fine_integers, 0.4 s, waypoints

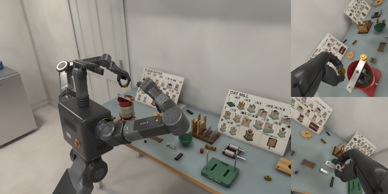R 394 -195 283, 0 -1 -100, 100 -4 0, 15, tips 15 32 124, 24 63 125, 6 62 125, -10 43 56, -22 42 51. L 440 219 305, 0 -1 -100, -90 43 -1, 20, tips 14 -27 124, 23 -62 126, 6 -62 125, -10 -43 56, -22 -42 51. Base. Camera -459 -1044 991, 58 67 -46, 74 -67 -6
39358,-19539,28322,22602,21704,-77,1494,1513,3245,12368,2359,6267,12491,622,6211,12487,-978,4314,5560,-2195,4156,5067,44029,21912,30525,-16833,26523,-124,1991,1427,-2733,12430,2339,-6205,12555,620,-6244,12531,-983,-4337,5555,-2180,-4175,5100,0,0,0

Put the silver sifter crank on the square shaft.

39297,-19743,28310,22611,21711,-34,20,1549,4294,12060,2258,5643,12333,619,5618,12196,-988,4337,5543,-2160,4157,5068,43966,21700,30613,-16820,26512,-91,506,1698,-4042,12067,2194,-5321,12270,601,-5838,12327,-995,-4364,5533,-2148,-4173,5103,-2656,3752,557
